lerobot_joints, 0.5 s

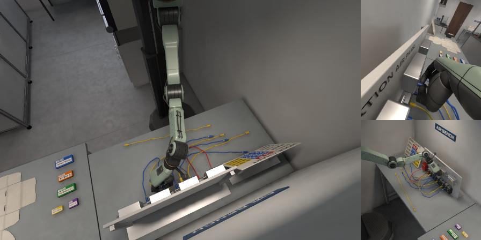R joints 27 49 54 -30 -77 82, 752 -433 1047, 34 -3 -94, -20 -98 -4, 0, tips 20 45 127, 24 70 131, 8 54 76, -13 52 68. Torso joints 739. Base. Camera 897 -412 1968, -42 24 -87, 51 86 -1
{"j1.pos": 26.5, "j2.pos": 49.5, "j3.pos": 53.9, "j4.pos": -29.6, "j5.pos": -77.5, "j6.pos": 81.6, "grip.pos": 0, "thumb_x.pos": 19.9, "thumb_y.pos": 45.4, "thumb_z.pos": 127.2, "index_x.pos": 24.2, "index_y.pos": 70.0, "index_z.pos": 130.8, "middle_x.pos": 8.0, "middle_y.pos": 54.1, "middle_z.pos": 75.9, "ring_x.pos": -13.4, "ring_y.pos": 52.1, "ring_z.pos": 67.5, "t1.pos": 739.3, "forward.pos": 0.0, "left.pos": 0.0, "turn_left.pos": 0.0}

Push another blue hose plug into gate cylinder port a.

{"j1.pos": 26.7, "j2.pos": 48.3, "j3.pos": 56.4, "j4.pos": -29.3, "j5.pos": -78.3, "j6.pos": 80.2, "grip.pos": 0, "thumb_x.pos": 25.5, "thumb_y.pos": 65.6, "thumb_z.pos": 114.9, "index_x.pos": 28.8, "index_y.pos": 49.6, "index_z.pos": 118.0, "middle_x.pos": 8.0, "middle_y.pos": 53.4, "middle_z.pos": 76.6, "ring_x.pos": -13.4, "ring_y.pos": 52.2, "ring_z.pos": 67.5, "t1.pos": 739.4, "forward.pos": 0.5, "left.pos": 0.0, "turn_left.pos": 0.1}
